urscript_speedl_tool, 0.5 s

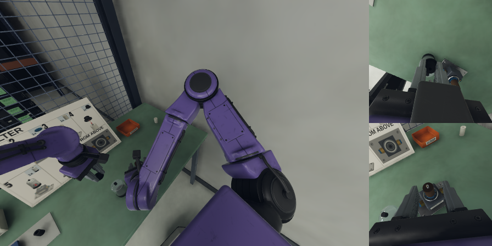R -197 496 261, -40 57 72, 87 0 49, 48. L -333 468 201, 0 100 0, 25 0 97, 20. Base. Camera 612, 0 69 72, 100 0 0

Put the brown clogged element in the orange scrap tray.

speedl(in_tool([-0.002, -0.002, -0.002, 0.00, 0.00, 0.00]), a=5) # right
rq_move(124) # right
speedl(in_tool([0.000, 0.000, 0.000, 0.00, 0.00, 0.00]), a=5) # left
rq_move(224) # left
set_base([0.000, 0.000, 0.000])
